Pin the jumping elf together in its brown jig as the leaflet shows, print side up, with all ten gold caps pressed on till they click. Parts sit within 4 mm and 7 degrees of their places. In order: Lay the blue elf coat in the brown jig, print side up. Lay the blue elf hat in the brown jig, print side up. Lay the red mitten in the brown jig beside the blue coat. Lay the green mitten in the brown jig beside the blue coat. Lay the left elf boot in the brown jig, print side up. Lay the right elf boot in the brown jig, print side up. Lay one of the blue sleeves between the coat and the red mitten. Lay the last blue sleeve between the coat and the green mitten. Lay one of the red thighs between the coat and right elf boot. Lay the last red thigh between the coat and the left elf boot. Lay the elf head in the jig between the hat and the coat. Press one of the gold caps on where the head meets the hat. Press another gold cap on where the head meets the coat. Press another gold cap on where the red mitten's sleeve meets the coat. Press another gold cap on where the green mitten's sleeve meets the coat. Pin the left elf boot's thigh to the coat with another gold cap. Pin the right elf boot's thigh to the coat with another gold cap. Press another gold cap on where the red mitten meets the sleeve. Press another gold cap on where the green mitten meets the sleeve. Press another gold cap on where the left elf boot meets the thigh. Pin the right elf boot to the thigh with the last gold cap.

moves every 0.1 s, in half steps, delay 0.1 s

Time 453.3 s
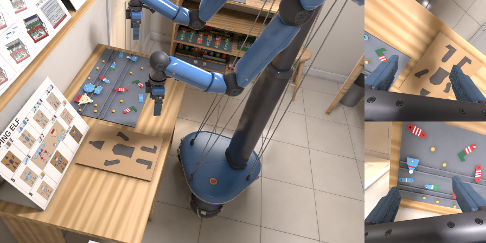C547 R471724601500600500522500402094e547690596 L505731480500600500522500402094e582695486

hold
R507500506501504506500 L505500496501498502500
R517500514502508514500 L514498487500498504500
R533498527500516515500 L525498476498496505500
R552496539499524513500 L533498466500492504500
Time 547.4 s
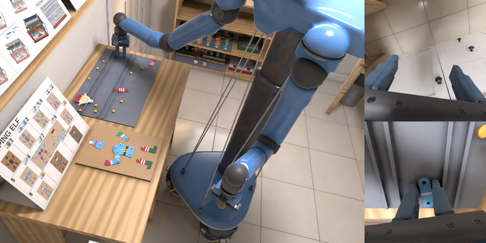C547 R451776618500600500400500500027e517712573 L576767385498600498578500437094e625735445

hold
hold
hold
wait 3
R500496500
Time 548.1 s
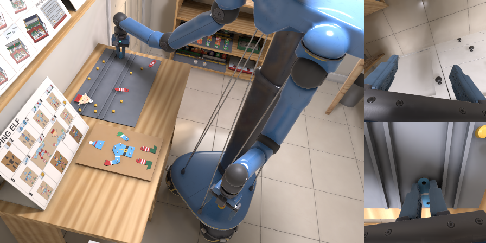C547 R451776618500600500400500500019e516712573 L576767385498600498578500437094e625735445

R500490500
R500480500
R500474500
R502470499
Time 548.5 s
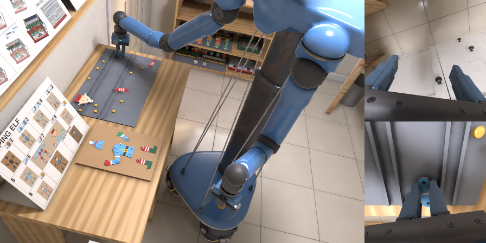C547 R451772618500600500400500500019e517712573 L576767385498600498578500437094e625735445

R500470500
R500482500
hold
R500498500
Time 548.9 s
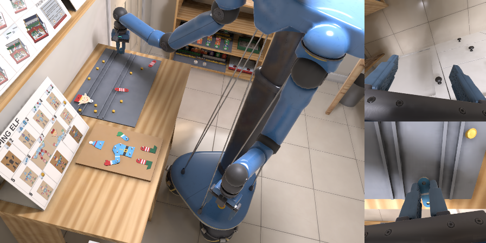C547 R451768618500600500400500500019e517712573 L576767385498600498578500437094e625735445

hold
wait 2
R502492484500502500500
R505484465
R507484445500504500500
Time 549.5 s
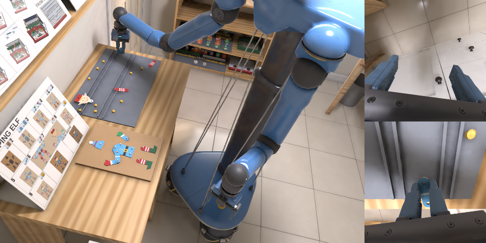C547 R451767615500600500400500501019e518714570 L576767386498600498578500437094e625735445

R509490426500508500500
R510494402500510500500
R512496386497510499500
R516500382497512499500
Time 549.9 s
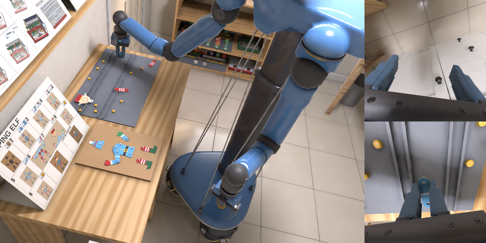C547 R453764597500600501400499507019e524722559 L576767385498600498578500437094e625735445

R518502381500512500500
R518502381500510500500
R516502382498510501500
R514502381499512503500
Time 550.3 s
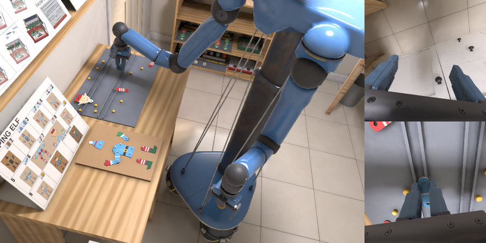C547 R457764571499600501401499515019e532728547 L576767385498600498578500437094e625735445

R512502382498512505500
R514500383498512505500
R516498380497512503500
R516498380496510502500
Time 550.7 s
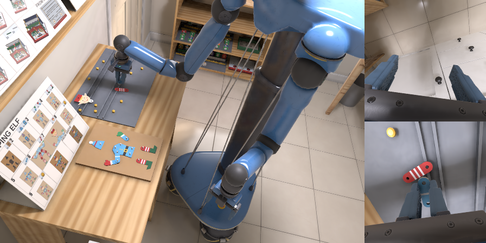C547 R460765544496600501403496525019e539731539 L576767385498600498578500437094e625735445

R514498381496510502500
R516500380497512499500
R517502379497512499500
R518500381497510499500
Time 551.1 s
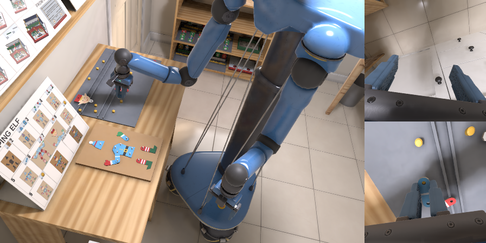C547 R464764518496600500406496533019e541731532 L576767385498600498578500437094e625735445

R516498382497510497500
R514498383498512494500
R511498384500512496500
R513500383500510496500
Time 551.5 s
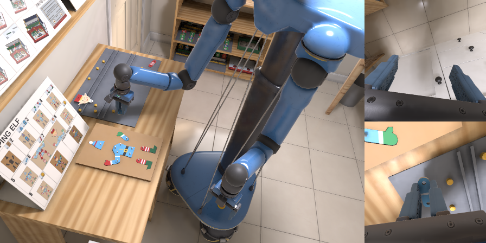C547 R468764492498600500409498541019e537729524 L576767385498600498578500437094e625735445

R514502387500510496500
R513508399499510498500
R508512414498508501500
R507514436498506501500
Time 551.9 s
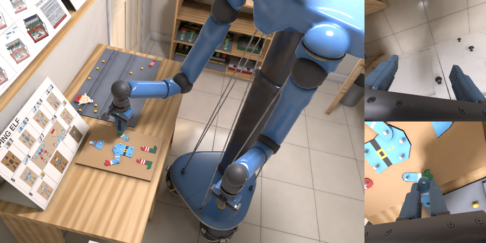C547 R471766468500600501412500548019e534725513 L576767385498600498578500437094e625735445

R505516456
R503516477500502500500
R502514488
R500508496
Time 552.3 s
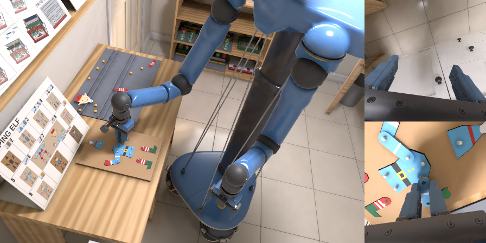C547 R473769460500600501413500550019e533724510 L576767385498600498577500437094e625735445

hold
hold
R503502501
R504504500498502501500
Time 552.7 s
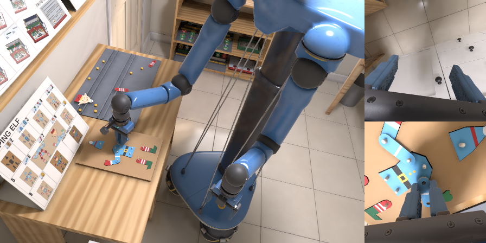C547 R473770459500600501413500550019e533724510 L576767385498600498578500437094e625735445

R504508500
R502510499
R502512499
R502514499
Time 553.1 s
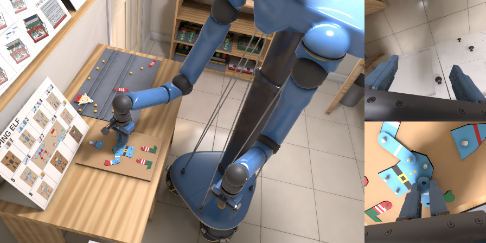C547 R473771460499600500414500551019e534724511 L576767386498600498577500437094e625735445

R502516499
R500508500
R500504500
hold
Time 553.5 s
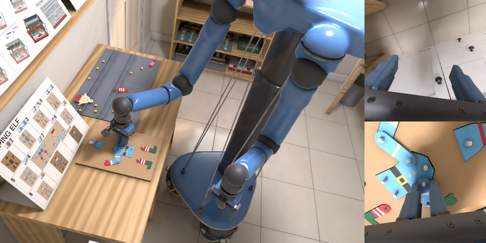C547 R473774459500600500414500551019e534725511 L576767385498600498578500437094e625735445

hold
hold
R500500500
R500500500499500498515
R500500500500500500508
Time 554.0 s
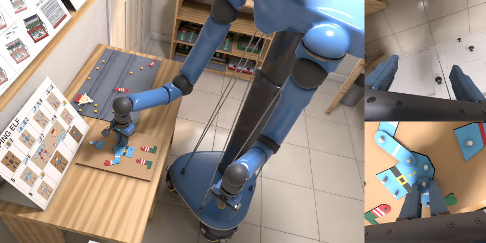C547 R474774459500600500414500551019e534725511 L576767385498600498578500437094e625735445

hold
R500500500500500500500
hold
hold
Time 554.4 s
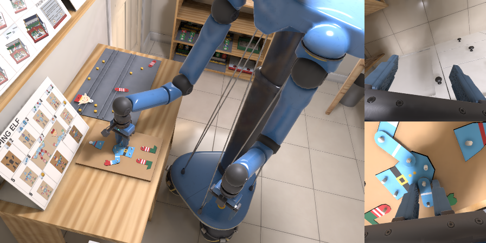C547 R474774459500600500414500551027e534725511 L576767385498600498578500437094e625735445

R500498500
R501494502
R503488501
R502482499
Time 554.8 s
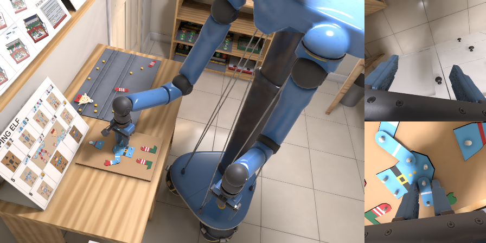C547 R474773460500600500414500551027e534725511 L576767385498600498578500437094e625735445

R500474500
R500468500
R500468500
R500480500
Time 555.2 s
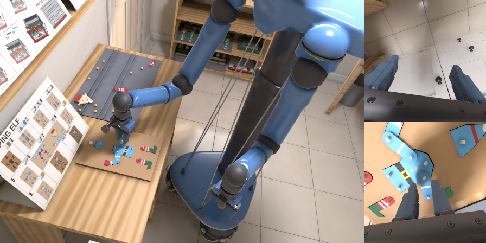C547 R474766459500600500414500551027e533724510 L576767385498600498578500437094e625735445

hold
hold
R497496514500488500508
R496492532501476502500
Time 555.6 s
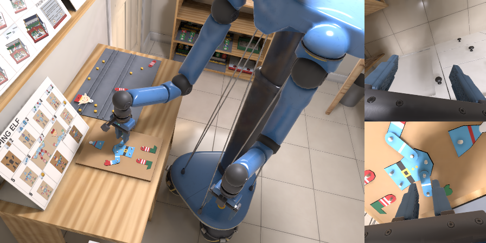C547 R474765461500600500412500547027e533724511 L576767385498600498578500437094e625735445

R493492553501462502500
R490496572502446504500
R487500591502432506500
R487502601504422505500
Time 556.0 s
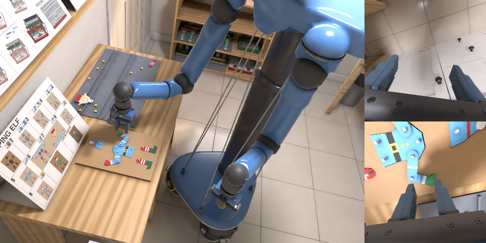C547 R471764476497600500401497510035e537728519 L576767385498600498577500437094e625735445

R487498606506418504500
R488498608506416504500
R488500608508416503500
R488504608509418505500
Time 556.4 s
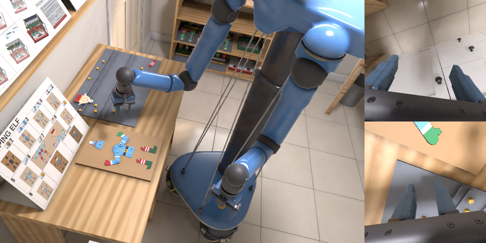C547 R468764500493600501414495449035e542731528 L576767385498600498577500437094e625735445

R486502609509418505500
R487502610511416504500
R488504612511416504500
R487506610512420503500
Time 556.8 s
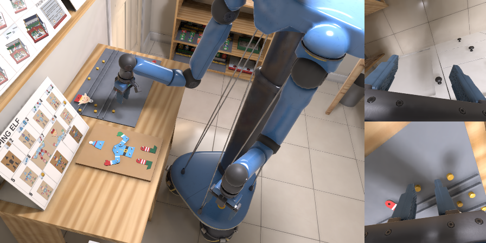C547 R465765524489599501462497408035e546733535 L576767385498600498578500437094e625735445

R488508597512428503500
R487508580510440502500
R489510559507456501500
R493512540507470501500
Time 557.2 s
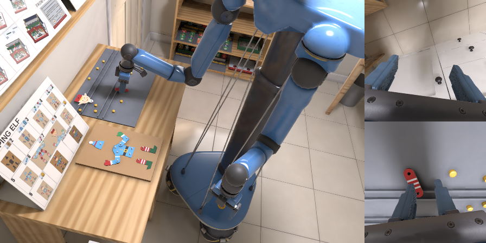C547 R463767542486599502507503400035e547733539 L576767386498600498578500437094e625735445

R496512521505482502500
R500510511503492501500
R500506504
R501502502500498500500
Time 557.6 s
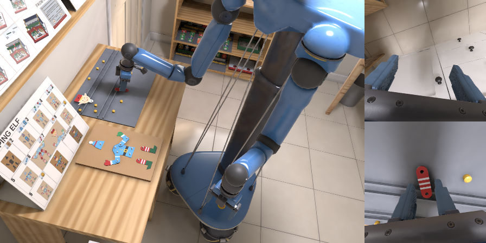C547 R462769546485599503515505401035e548733540 L576767385498600498578500437094e625735445

hold
R500498500
hold
hold
R498510501
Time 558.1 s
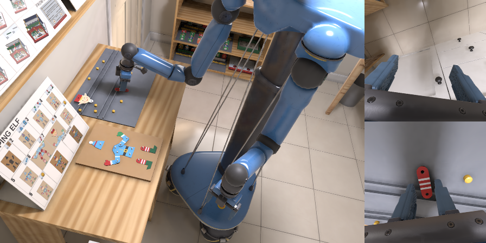C547 R462769546485599503516505401035e548733540 L576767385498600498577500437094e625735445

R496520502502502499500
R496522502
R497518499500500500500
R499512498
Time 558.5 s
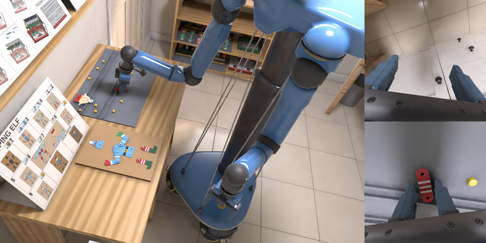C547 R461773546486599504515506401035e548733539 L576767385498600498578500437094e625735445

R499508498
hold
hold
R500500500500500500475
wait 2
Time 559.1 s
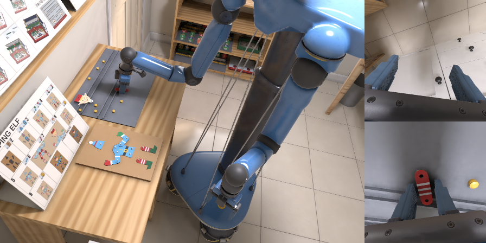C547 R461774545485599504515506401035e548733539 L576767385498600498578500437094e625735445

hold
hold
hold
hold
R500496500
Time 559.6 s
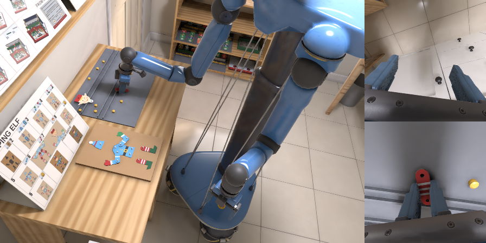C547 R461774545486599504515506401021e548733539 L576767385498600498578500437094e625735445

R501490502
R498480501
R498474501
R500470500
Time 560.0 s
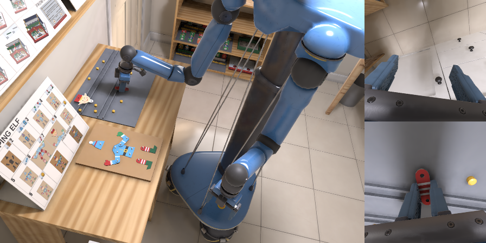C547 R461771546486599503515506401021e547733540 L576767385498600498578500437094e625735445

R502468499
R502480499
hold
hold
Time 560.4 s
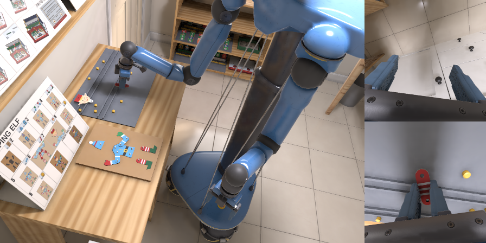C547 R461766545485599503515506401021e546733540 L576767385498600498578500437094e625735445

R505494487
R510488472499500498500
R515488450499498498500
R520490430498498496500
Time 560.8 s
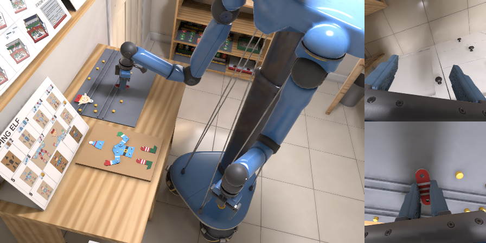C547 R463765539486599503516505401021e547733538 L576767386498600498578500437094e625735445

R526494415498498496500
R529496407498498496500
R531498401498498494500
R533500396498498494500
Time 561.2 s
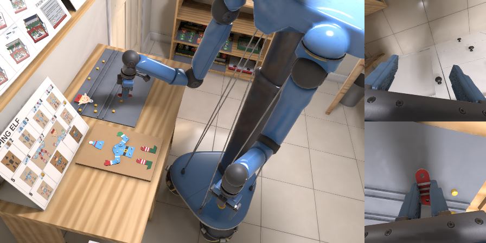C547 R470764519489599503517504402021e549733534 L576767385498600498578500437094e625735445

R532500397498498494500
R530500398
R530502398497498497500
R531504395497496497500
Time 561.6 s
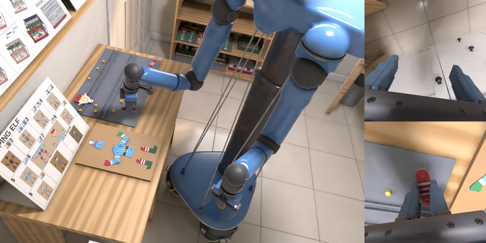C547 R477764496492600502519503402021e548733529 L576767385498600498578500437094e625735445

R531502395496496495500
R530502398496498495500
R530502398498498494500
R531502400499498494500
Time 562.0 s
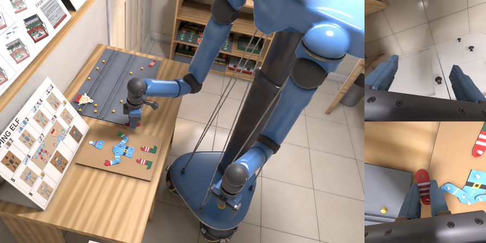C547 R484765474495600500521501402021e545731521 L576767385498600498577500437094e625735445

R528506409499498494500
R526512423499498494500
R518514446
R511516465
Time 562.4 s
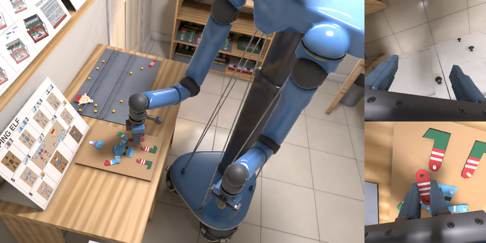C547 R489767457499600501522501403021e543728513 L576767385498600498578500437094e625735445

R506516480497500499500
R504512489
R503508497
hold
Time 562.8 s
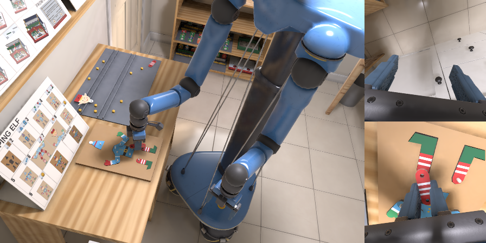C547 R491770454500600500522500403021e543728512 L576767385498600498578500437094e625735445

hold
hold
R498502501
R498506501
R500508500
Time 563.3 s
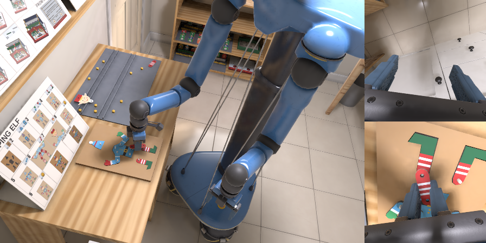C547 R490771454500600500522500403021e543728512 L576767385498600498578500437094e625735445

R500510500
R501512502
R501514502
R498514501
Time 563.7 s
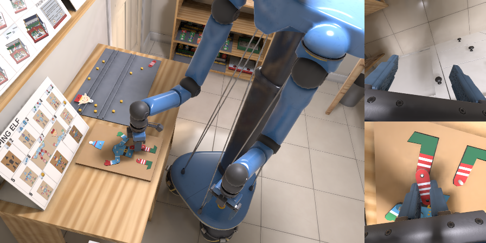C547 R491773454499600500522500403021e543728513 L576767386498600498578500437094e625735445

R498506501
R500502500
hold
hold
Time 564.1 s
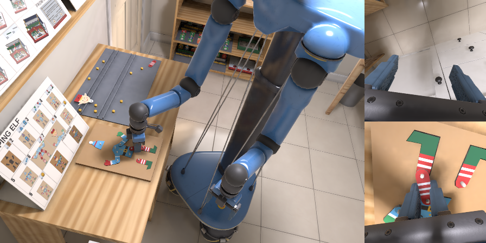C547 R490774454500600500522500403021e543728513 L576767385498600498577500437094e625735445

R500500500500500500514
hold
hold
hold
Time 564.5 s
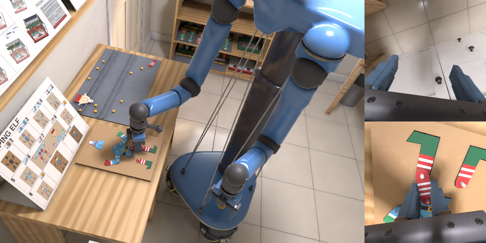C547 R490774454500600500522500403035e543728513 L576767385498600498578500437094e625735445

hold
hold
R503496501
R502492499
R500486500
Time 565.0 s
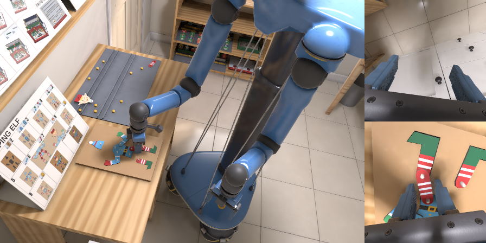C547 R490773454500600500522500403035e543728513 L576767385498600498578500437094e625735445

R500478500
R501472502
R501470502
R498476501
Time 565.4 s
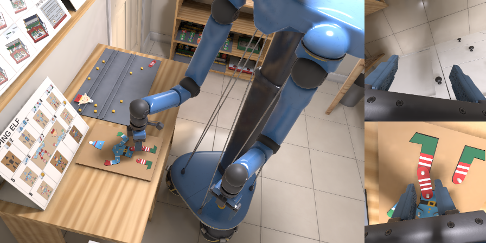C547 R491768454500600500522500403035e543728512 L576767385498600498578500437094e625735445

R498488501
R500496500
hold
hold
R497496514500496500500
